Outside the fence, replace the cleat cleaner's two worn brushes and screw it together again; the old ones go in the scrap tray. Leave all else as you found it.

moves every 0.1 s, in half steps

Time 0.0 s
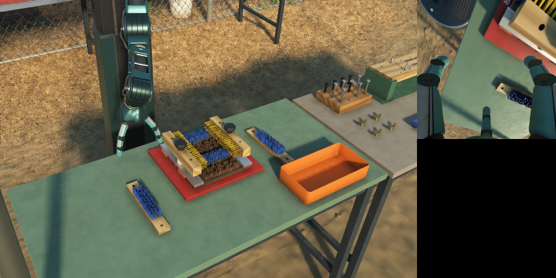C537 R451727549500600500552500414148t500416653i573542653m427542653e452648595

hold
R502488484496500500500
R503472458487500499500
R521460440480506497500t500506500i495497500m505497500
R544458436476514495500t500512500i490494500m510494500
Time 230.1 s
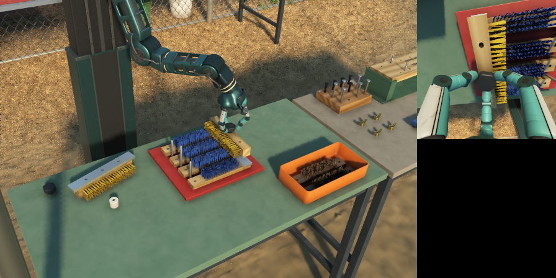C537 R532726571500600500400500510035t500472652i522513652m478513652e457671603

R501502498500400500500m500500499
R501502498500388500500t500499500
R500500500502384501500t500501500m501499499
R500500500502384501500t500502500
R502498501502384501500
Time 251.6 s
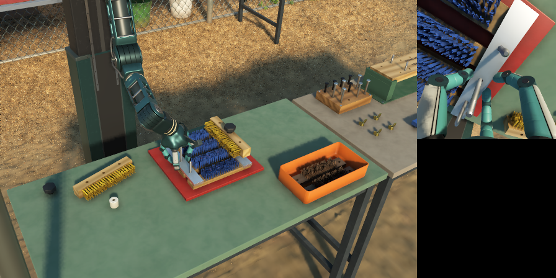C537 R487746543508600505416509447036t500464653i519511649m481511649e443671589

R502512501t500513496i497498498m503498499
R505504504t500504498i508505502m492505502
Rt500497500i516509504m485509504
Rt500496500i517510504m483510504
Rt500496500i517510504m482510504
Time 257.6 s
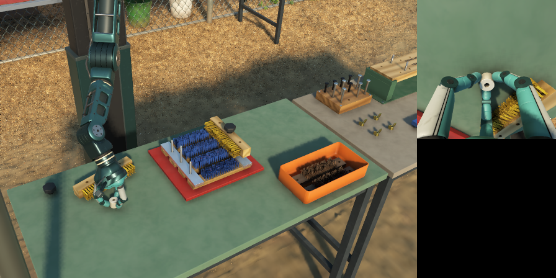C537 R439753500500600500423500564025t500480653i518511653m481511653e428661568

Rt500509496i489494494m511493494
hold
hold
R501468498
R501436498
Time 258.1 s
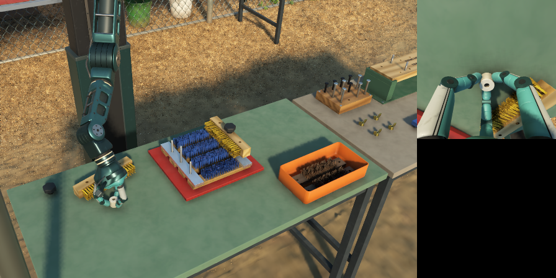C537 R439751500500600500423500564023t500481652i518510652m483510652e428662570

R502412501
R504402506500496500500
R521406519500484500500
R540424535500472500500
R561454552502458501500
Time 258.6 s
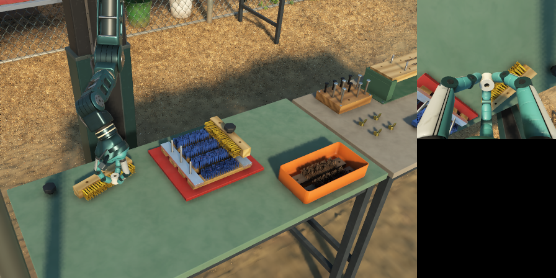C537 R443727504500600499417501555023t500481652i518510652m483510652e430668580

R572478562502450501500
R577492566502446501500
R577494566501446498500
R577494566501446498500
R576494564500446500500
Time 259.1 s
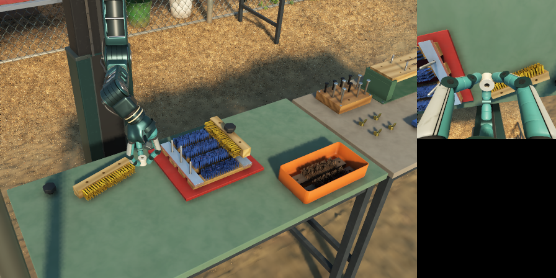C537 R461724519500600499401500516023t500481652i518510652m483510652e435671588

R575494566502446501500
R575494566503448499500
R577494566503448499500
R574494563501448498500
R564494555501454498500
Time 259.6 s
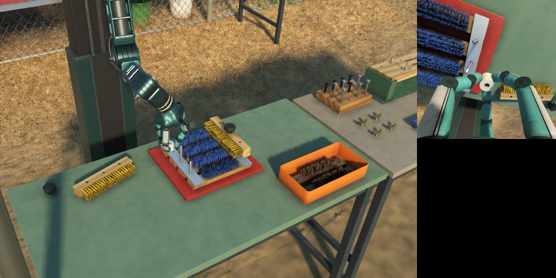C537 R481722537500600500406500467023t500481652i518510652m483510652e441672592

R552496544503464499500
R529498524502480501500
R510500508
hold
R498500499501500498500
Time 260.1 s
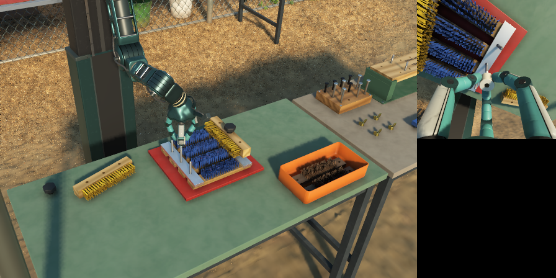C537 R491722545500600500415500447023t500481652i518510652m483510652e444672593

hold
hold
hold
R500508500
R500516500
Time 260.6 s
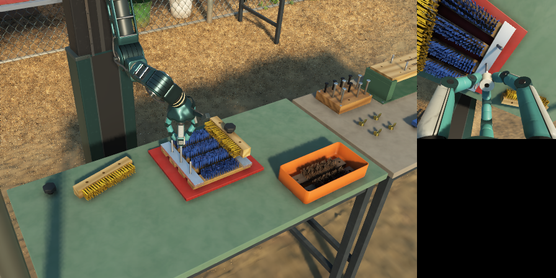C537 R490722545500600500415500447023t500481652i518510652m483510652e444672593

R500518500
R502516501
R502512501
R500508500
R500504500
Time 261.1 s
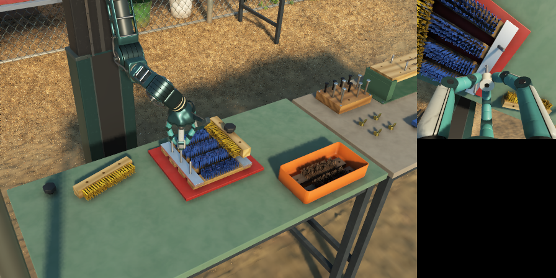C537 R491726545500600500415500447023t500481652i518510652m483510652e444672593

hold
hold
R500524500
R500550500
R500562500
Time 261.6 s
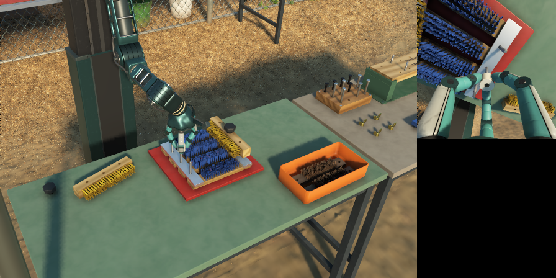C537 R491731545500600500415500447023t500481652i517510652m483510652e444672593

R500562500
R498550499
R498534499t500506497i492496497m508496496
R500516500t500502499i497499499m503498499
R502506501t500499500i501500500m499500500
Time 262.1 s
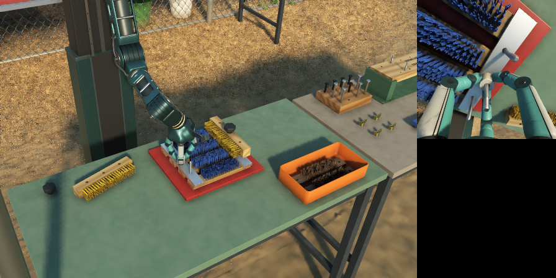C537 R490743545500600500415500447024t500481652i518510652m482510652e444672592

Rt500499500i501501500m499501500
Rt500498500i501501500m498501500
Rt500498500i502501500m498501500
Rt500494500i504503500m496502500
hold
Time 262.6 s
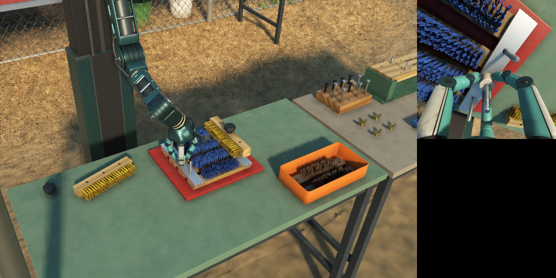C537 R491743545500600500415500447030t500477652i521512652m479512652e444672592

hold
Rt500498500
R500486500
R500458500
R498428499500502500500
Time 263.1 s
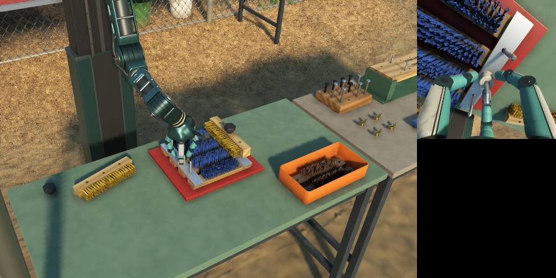C537 R491739545500600500415500447037t500473652i523514652m477513652e444672592

R494408500502504501500
R474416494502514501500t500495500i505503500m495503500
R445448487500532500500t500489500i509505500m490506500
R419486482500546500500t500485500i514508500m486508500
R407512479502552501500t500483500i516509500m484509500
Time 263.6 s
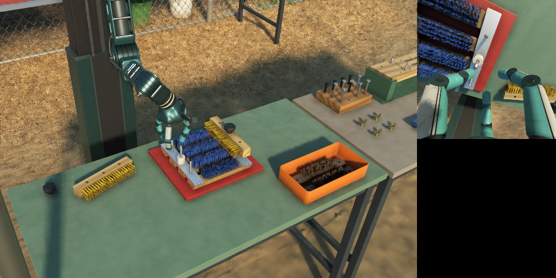C537 R480723542501600500406501466056t500463652i531518652m469518652e438674597

R405526478501554503500t500482500i516509500m484509500
R408530477499554502500t500485500i513508500m487508500
R410532478499554502500t500491500
R408532477499554502500
R407530479499554502500
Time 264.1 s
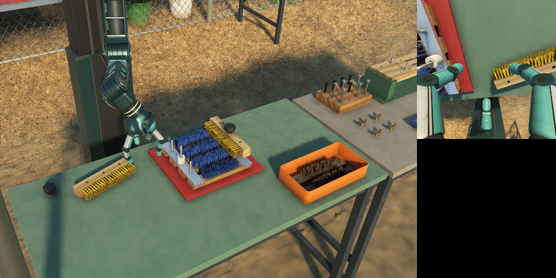C537 R455731536501600501401501515095t500443652i548528653m452528652e432675604

R407528479497552501500
R407530479499552502500
R408532477499554502500
R418532479499548502500
R435536485499538502500
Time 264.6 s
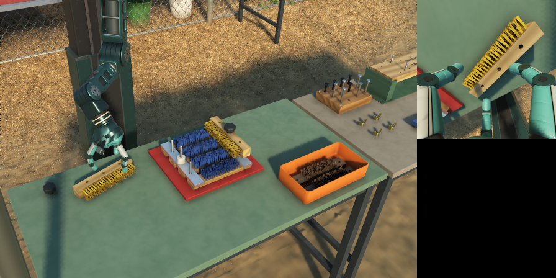C537 R433738531501600500417501556096t500443652i549528653m451528652e428676605

R457530490499524502500
R481516495499512502500
hold
hold
hold
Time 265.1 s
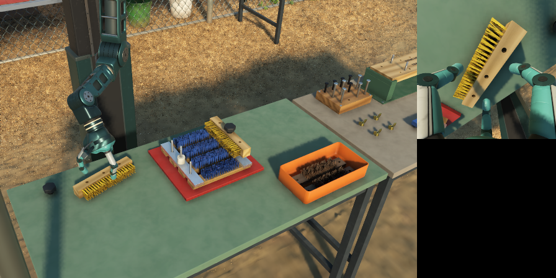C537 R426743529500600500427500568096t500443652i549528653m451528652e428675605

hold
R500500500
hold
hold
R500512500
R501526498
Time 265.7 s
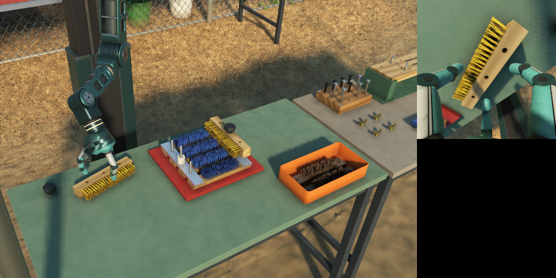C537 R426744529500600500427500568096t500443652i549528653m451528652e428675605

R501532498
R501530498t500503500i498499500m502499500
R500526500t500509500i493496500m507496500
R500520500t500512500i490494500m510494500
Rt500501500i498499500m503499500
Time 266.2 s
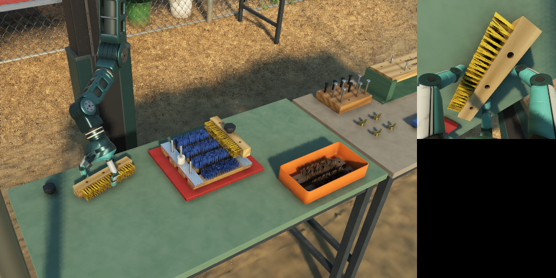C537 R426751529500600500427500568083t500450653i543525653m457525653e427675603

R499504502t500503499i495497499m505497499
Rt500508499i491494499m510494499
Rt500512498i488493498m512493498
Rm510494499
Rt500517498i489493498m511493498
Rt500516498i491493498m509493498
Ri492493498m509493498
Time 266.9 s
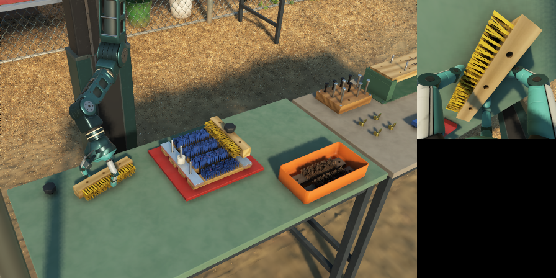C537 R426752529500600500427500568075t500449652i538522652m462522652e427675603

R500494500i492493498m508493498
R501470498i493493498m507493498
R503438499500498500500i493492498m507492498
R506412500500496500500i493492498m507492498
R516404504500492500500i494492498m507491498
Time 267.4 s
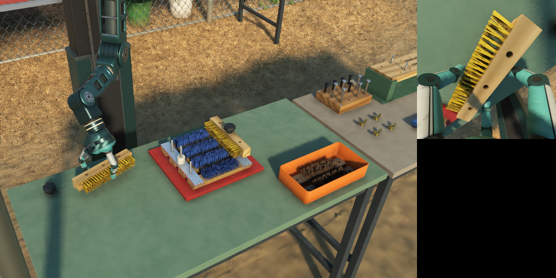C537 R426740529500600500426500567075t500449652i537522652m463522652e428676605

R541418510500476500500i494491498m506491498
R568440518500460500500i494491498m506491498
R585464520500450500500i495491499m506490498
R591478520501448498500i495490499m505490498
R591484520501446498500i496490499m505490499
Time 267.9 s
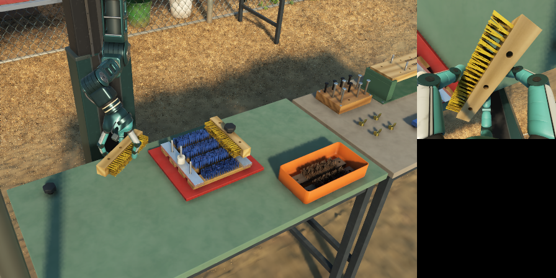C537 R444726533500600500407500537075t500449652i537522652m463521652e430676606

R590484522501446498500i496490498m504490498
R590484522501448498500i496490498m504490498
R590484522501448498500i496490498m504490498
R591484520501448498500i497490499m504490499
R591484520501448496500i497490499m504490499
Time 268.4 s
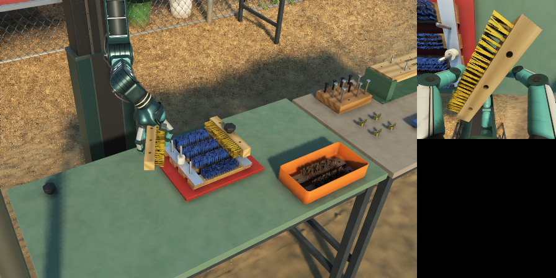C537 R468722539500600500401500489075t500449652i537522652m463522652e435675601

R591484520501448496500i497490499m504490499
R588486521501448498500i496490499m504490499
R574494518501456498500i496490499m504490499
R556502515501468498500i496490499m504490499
R531502510501482498500i496490498m504489498
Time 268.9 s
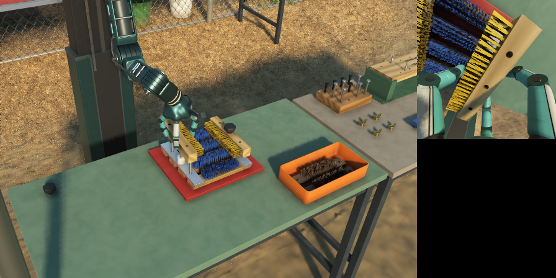C537 R488720544501600500413501451075t500449652i537522652m463522652e443672593

Ri496490498m504489498
Ri489494497m511494497
hold
hold
hold
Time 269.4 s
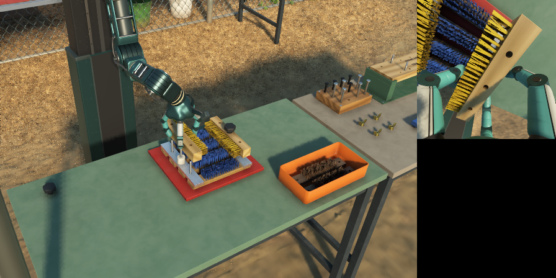C537 R490720545501600501415501447074t500448652i536521651m464521651e443672593

hold
R501508498
R501518498501500498500
R499518497
R498516499
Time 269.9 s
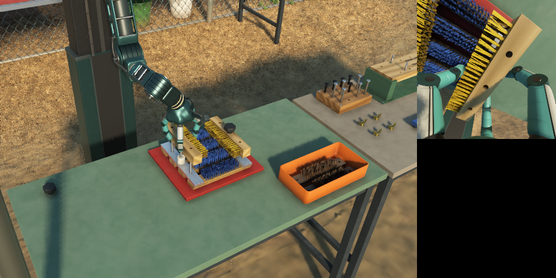C537 R490723544502600501415502447074t500448652i536521651m464521651e443672592

R500516500
R499520502i491494499m509494499
R500522500
R500520500
R500512500
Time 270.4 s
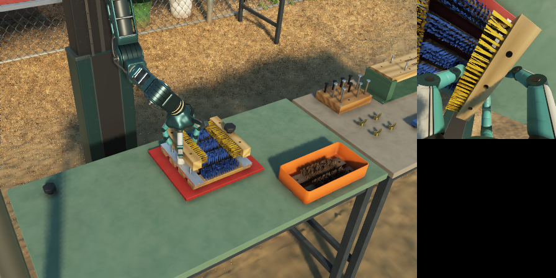C537 R490729544502600501415502447074t500448652i536521652m464521652e443672593

Ri491494498m509494498
Ri491494498m509493498
Ri491493498m509493498
R500500500i492493498m509493498
R500516500i492493498m508493498
R500530500i492493498m508493498
R500530500i492493498m508493498
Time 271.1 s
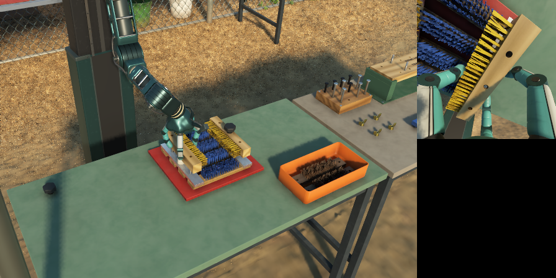C537 R490732544502600501415502447074t500448652i536521652m464521652e443672593

R500520500t500513498i494495498m506495498
R502510501500500500500t500504500i498498500m502498500
Rt500499500i501500500m499500500
R501502503t500499500i501501500m498501500
Rt500499500i502501500m498501500
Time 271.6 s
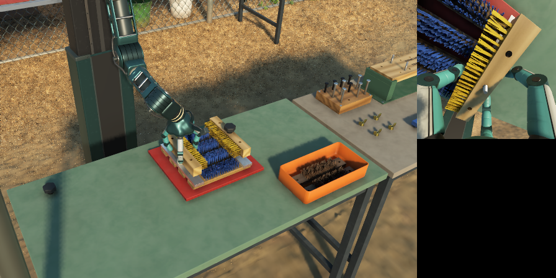C537 R490736544502600501415502447076t500446652i537521652m463521652e443672592

Rt500499500i502501500m497501500
R502500501t500495500i507504500m493504500
Rt500493500i513507500m487507500
Rt500495500i514508500m488507500
Rt500499500i507504500m494504500
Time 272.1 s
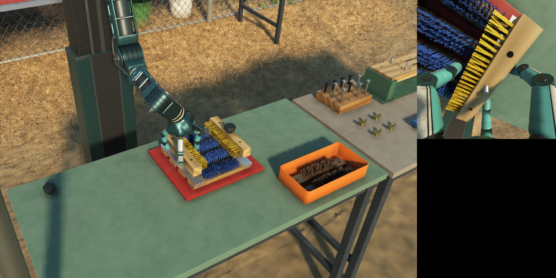C537 R490736545502600501415502447098t500439652i548528652m452528652e443672592

R500488500t500503500i501500500m499501500
R498460499t500504500
R486440497500508500500t500506500i496498500m504498500
R458438488500522500500t500510500i492495500m509495500
R431456480502534501500t500510500i489494500m511494500
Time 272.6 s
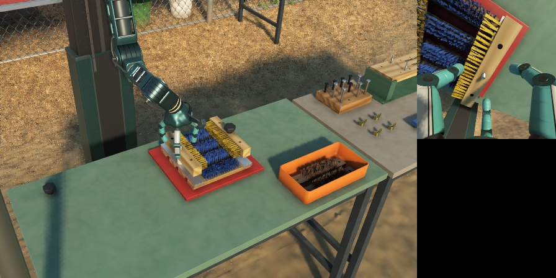C537 R487725543502600501412502453091t500446652i547527652m453527652e441673594

R411484474501542503500t500510500i489494500m511494500
R402508471499548502500t500511500i490494500m510494500
R400516470499550502500t500512500i490494500m510494500
R402518471499550502500t500505500i497499500m502499500
R402518471499550502500t500504499i494497499m506497499
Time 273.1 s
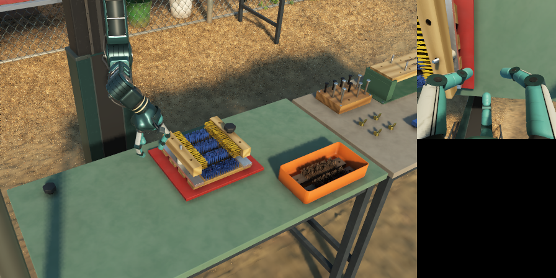C537 R464725537502600501401502490060t500462653i533519652m467519652e433675600

R402516471499550502500t500503500i498499500m503498500
R400516470499550502500t500503500i497498500
R400516470499548502500t500507499i493496498m507496498
R400516470499548502500t500502500i498499500m501500500
R402516471499550502500t500504499i496498499m505497499
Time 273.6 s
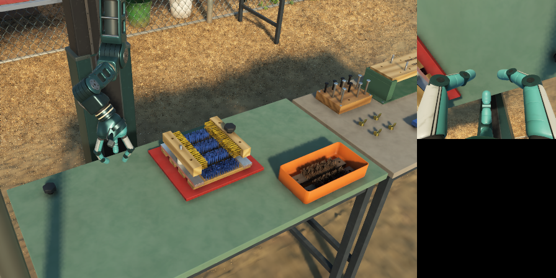C537 R435730528502600500408502539046t500468652i527516651m473515651e428675600

R402516471501550503500t500498500i502501501m498501501
R403516469501548503500t500499501m498501501
R401516468499548502500t500498501i502501501
R402516471499550502500
R402516471499550502500
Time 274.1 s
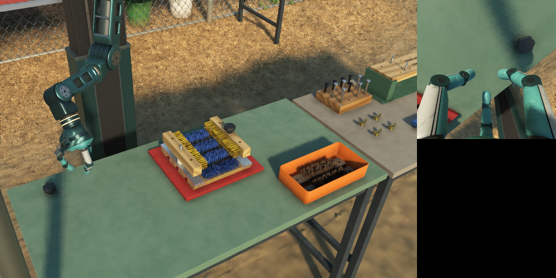C537 R408734520501600500435501576050t500467653i529517652m472516652e421673594

R402518471499548502500
R402520471499548502500
R413528475501544503500
R443540482501530503500
R469542490499516502500
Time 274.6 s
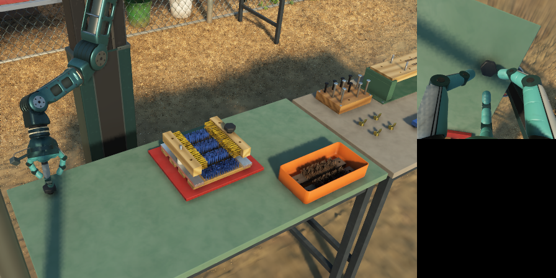C537 R386742513501600501470500595050t500467653i529517652m471516652e412668585

R489526496
hold
hold
hold
hold
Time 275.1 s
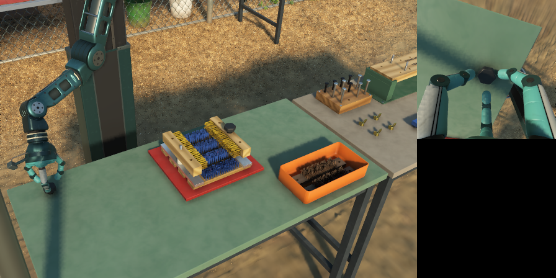C537 R384745512500600500472500596050t500467653i529517652m471516652e411667584

hold
hold
R501514503
R501530503t500503500i498499500m502499500
R499534502t500509500i493496500m507496500
